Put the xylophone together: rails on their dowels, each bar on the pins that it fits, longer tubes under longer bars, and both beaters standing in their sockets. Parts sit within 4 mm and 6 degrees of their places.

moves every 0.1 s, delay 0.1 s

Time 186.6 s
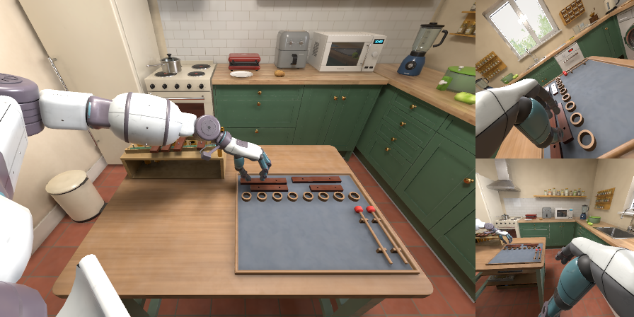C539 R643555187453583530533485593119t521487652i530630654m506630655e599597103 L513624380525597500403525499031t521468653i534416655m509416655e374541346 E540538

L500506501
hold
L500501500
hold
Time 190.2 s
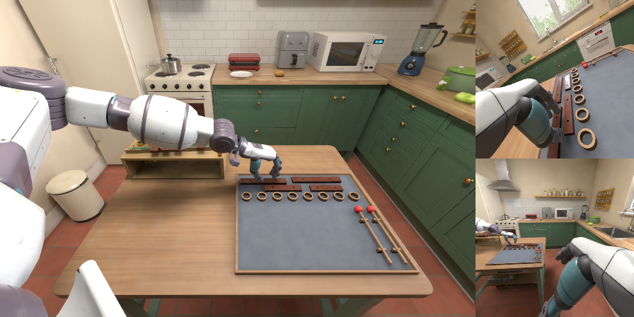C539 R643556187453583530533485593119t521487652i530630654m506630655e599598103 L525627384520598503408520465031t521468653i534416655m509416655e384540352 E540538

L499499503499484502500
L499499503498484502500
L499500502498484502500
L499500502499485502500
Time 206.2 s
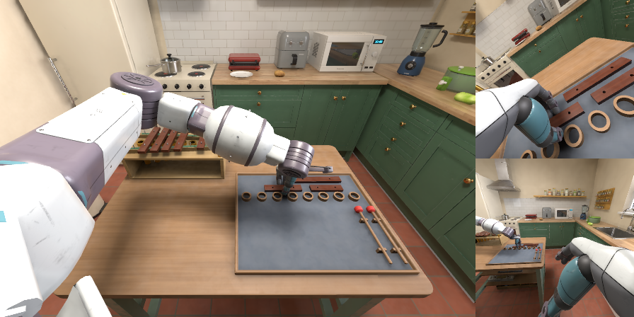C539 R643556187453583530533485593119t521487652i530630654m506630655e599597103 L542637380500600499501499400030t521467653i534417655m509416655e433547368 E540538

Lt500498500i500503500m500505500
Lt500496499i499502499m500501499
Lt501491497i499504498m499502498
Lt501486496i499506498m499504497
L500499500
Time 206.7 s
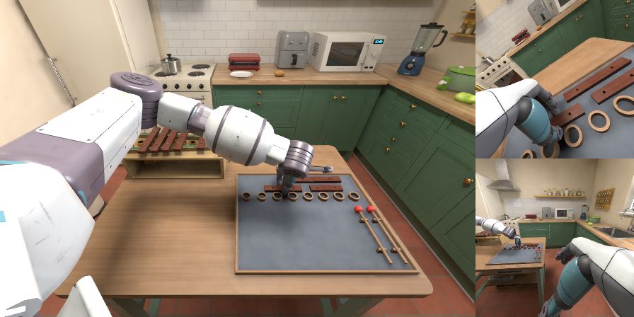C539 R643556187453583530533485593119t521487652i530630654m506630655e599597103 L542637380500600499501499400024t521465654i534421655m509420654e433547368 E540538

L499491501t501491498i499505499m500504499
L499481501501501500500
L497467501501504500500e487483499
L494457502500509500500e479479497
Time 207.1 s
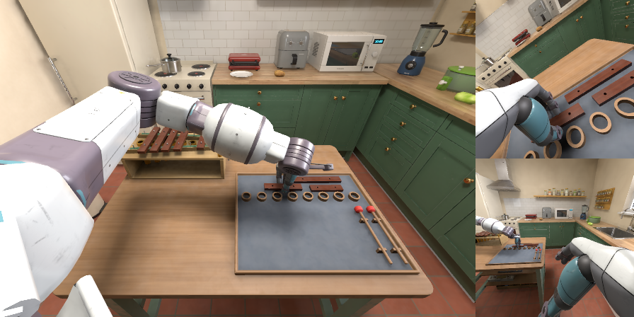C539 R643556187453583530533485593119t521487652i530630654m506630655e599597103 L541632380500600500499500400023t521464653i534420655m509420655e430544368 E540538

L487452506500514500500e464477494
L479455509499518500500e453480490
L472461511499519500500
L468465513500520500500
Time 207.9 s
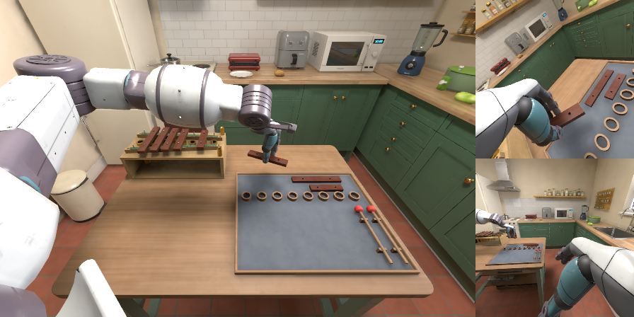C539 R643555187453583530533484593119t521487652i530630654m506630655e599597103 L520602389500600500452500412023t521464653i533420655m509420655e389535355 E540538

L457487518500520500500
L456491519499520500500
L455491520499519499500
L456491520499519499500
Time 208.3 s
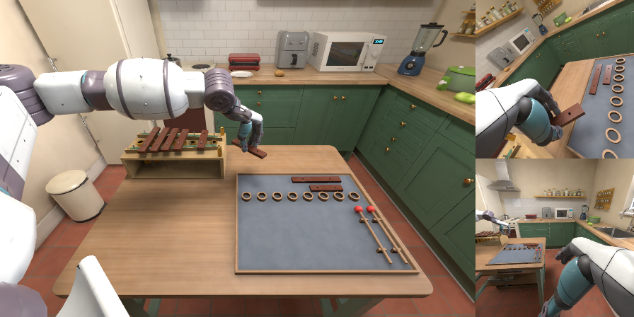C539 R643556187453583530533485593119t521487652i530630654m506630655e599598103 L505598395499600500432500427023t521464653i533420655m509420655e375538346 E540538

L456491520500519500500
L456491519500520500500
L456491518499520500500
L456492518499520500500
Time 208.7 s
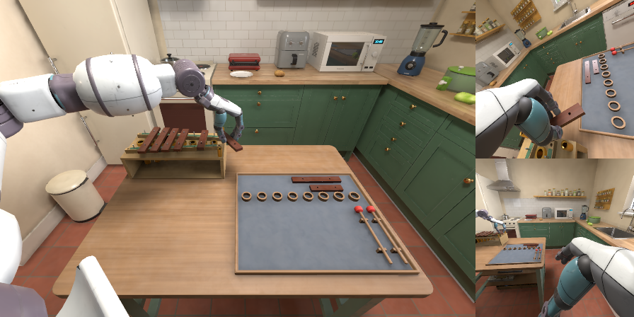C539 R643555187453583530533485593119t521487652i530630654m506630655e599598103 L484593404500600501413500451023t521464653i533420655m509420655e362541335 E540538

L455493518499519500500
L454495519499519501500
L454497520499520501500
L456501520500519501500
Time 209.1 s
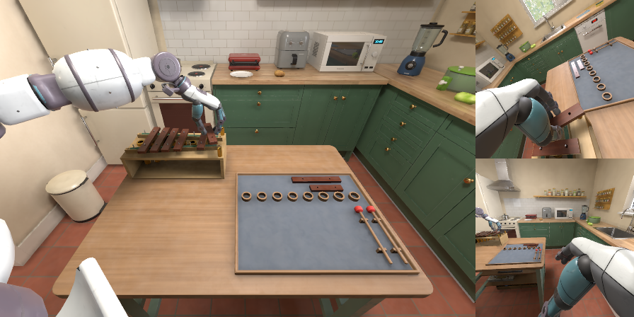C539 R643555187453583530533485593119t521487652i530630654m506630655e599597103 L466590412500600500403501477023t521464653i533420655m509420655e358542331 E540538

L461509518500516501500
L468516514499513501500
L481517508499508501500
L492514503
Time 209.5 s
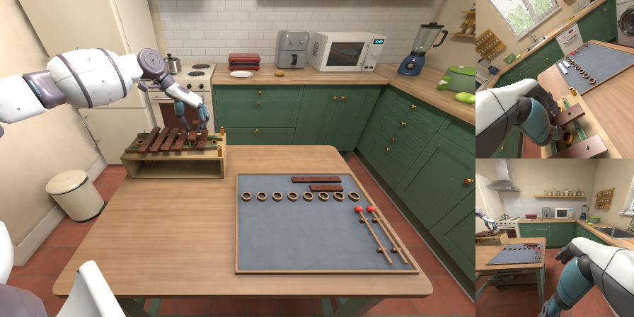C539 R643555187453583530533485593119t521487652i530630654m506630655e599597103 L452593418501600501400501497023t521464653i533420655m509420655e359542332 E540538

L499508500
L501504499
hold
L500501500
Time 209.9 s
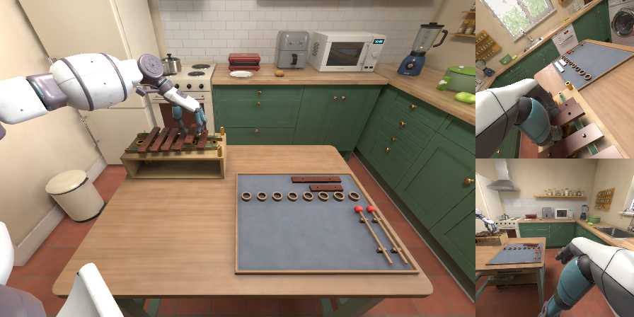C539 R643555187453583530533485593119t521487652i530630654m506630655e599597103 L450597419500600500400500500023t521464653i533420655m509420655e359542332 E540538

L499501501
hold
hold
hold
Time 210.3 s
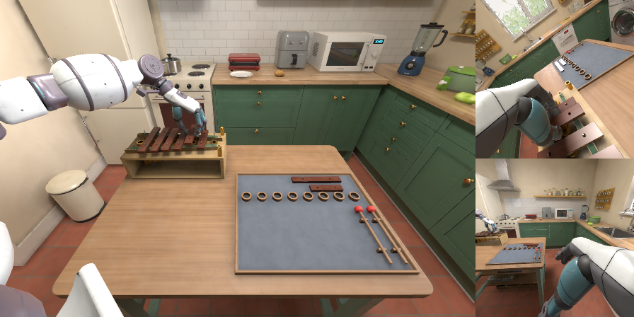C539 R643555187453583530533485593119t521487652i530630654m506630655e599597103 L450598419500600500400500500023t521464653i533420655m509420655e359542332 E540538

hold
L500503500
L500507500499499500500
L499509500
L500508500
L500505500
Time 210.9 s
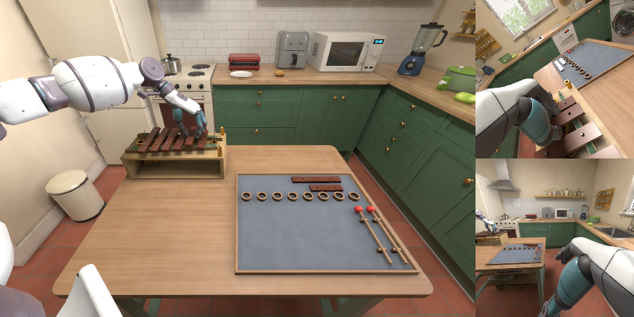C539 R643555187453583530533485593119t521487652i530630654m506630655e599597103 L450600419500600499400500499023t521464653i533420655m509420655e359542332 E540538

hold
hold
hold
Lt500496499i500503499m500502499
Lt500501500i500501500m500501500
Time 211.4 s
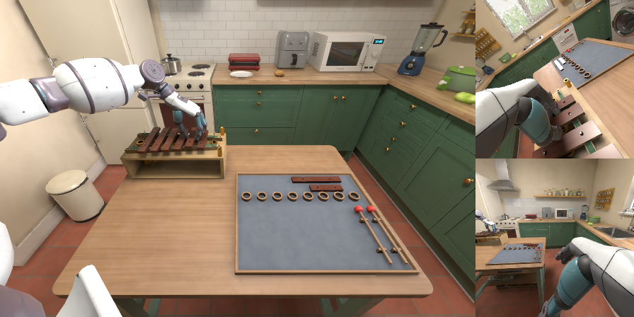C539 R643555187453583530533485593119t521487652i530630654m506630655e599597103 L450601419500600499400500499023t521464653i533420655m509420655e359542332 E540538

Li500499500m500499500
hold
Lt501500500i500498500m500498500
Lt500502500i500497500m500498500
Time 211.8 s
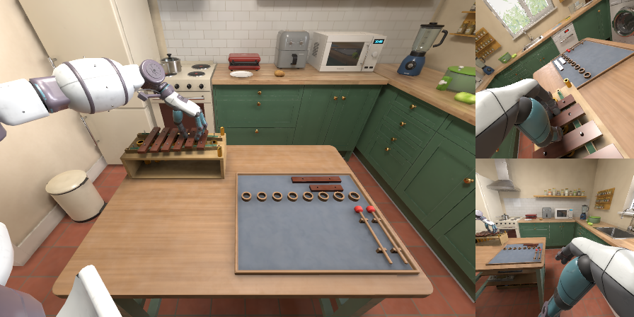C539 R643555187453583530533485593119t521487652i530630654m506630655e599597103 L450601419500600499400500499026t521466653i534419655m509419655e359542332 E540538

Li500496500m500497500
Lt500502500i500498500
Lm500499500
Lt500502500
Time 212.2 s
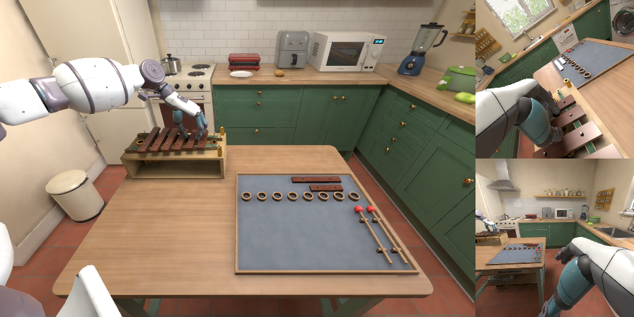C539 R643555187453583530533485593119t521487652i530630654m506630655e599597103 L450601419500600499400500499031t521467653i534416655m509416655e359542332 E540538

hold
L500499500
L500494500
L500486500
L508481499
L522479496t501500500
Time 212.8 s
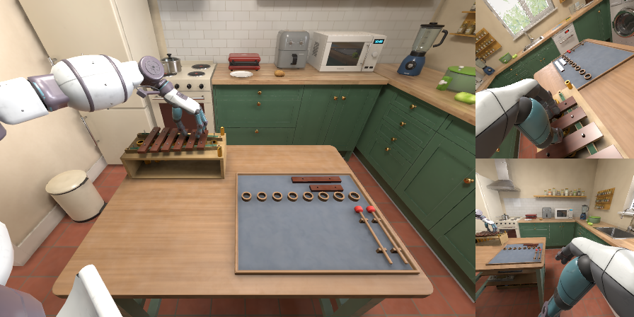C539 R643555187453583530533485593119t521487652i530630654m506630655e599597103 L450598419500600499400500499032t521468653i534416655m509416655e359542332 E540538

L537484493500500499500
L548492491500500498500t500499500
L553501490500500497500
L554506492
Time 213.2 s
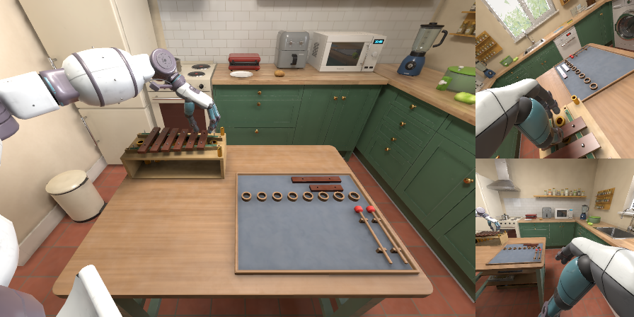C539 R643556187453583530533485593119t521487652i530630654m506630655e599597103 L466592416502600499400502499031t521468653i534416655m509416655e363541336 E540538

L553510492500500497500
L553512492501500497500e522498519
L553512492501500497500e523497518
L552510491501500496500e523497517
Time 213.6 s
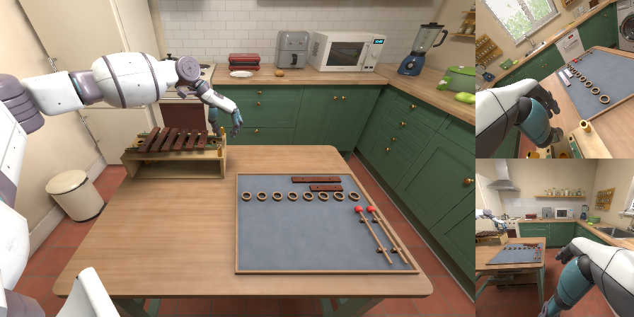C539 R643555187453583530533485593119t521487652i530630654m506630655e599597103 L491597412505600500400505499031t521468653i534416655m509416655e374540346 E540538

L552510491500500496500
L553511491500500497500
L554513491500500497500
L554513491501500497500
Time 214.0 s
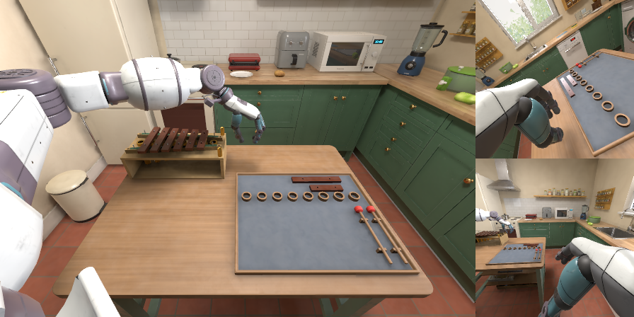C539 R643555187453583530533485593119t521487652i530630654m506630655e599597103 L510601409508600499400508499031t521468653i534416655m509416655e383540351 E540538

L554512491501500496500e533500517
L554512490e536499517
L554511490501500497500e537500516
L553511491501500497500e538503515
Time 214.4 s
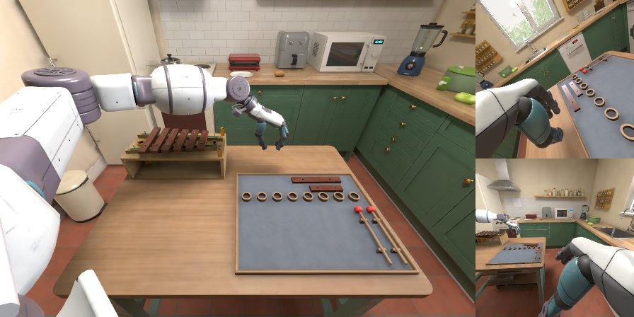C539 R643556187453583530533485593119t521487652i530630654m506630655e599598103 L532606405512599499401512499031t521468653i534416655m509416655e397541359 E540538

L553510492501500496500e537503513
L553511492500500496500e541504513
L553512492500499497500
L553512492501499497500
